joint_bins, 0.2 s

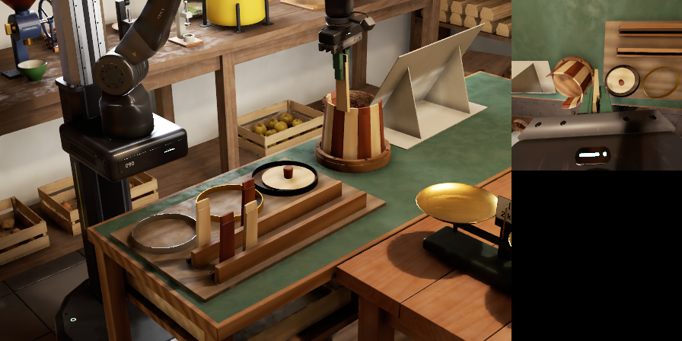R joints -35 42 53 4 83 27, 592 308 298, -1 7 -100, 13 -99 -8, 9. Torso joints 496. Base. Camera 1838 -976 936, -70 56 -45, 64 77 -4

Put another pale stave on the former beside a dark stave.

112 138 102 125 139 187 0 128 128 128 128
